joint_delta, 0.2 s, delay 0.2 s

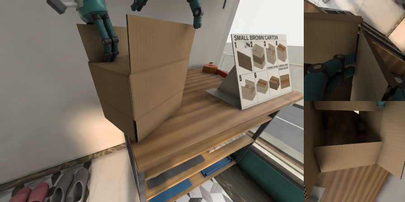R joints 100 41 -63 75 93 -89 7, 563 -51 295, 17 19 -97, 64 73 26, 126, tips 0 -101 126, 12 102 130, -12 104 128. L joints 126 43 -127 79 -38 55 82, 546 108 207, 4 -17 -99, 67 74 -10, 0, tips 0 11 144, 12 -4 145, -12 -5 146. Torso joints 481. Base. Head -3 32. Camera 198 -5 258, 85 -4 -53, -5 -100 0

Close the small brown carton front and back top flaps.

R480548513560507495509500t500500500i500502497m500500500 L505473507498503494525500t500484492i500510495m500515493 B500500500
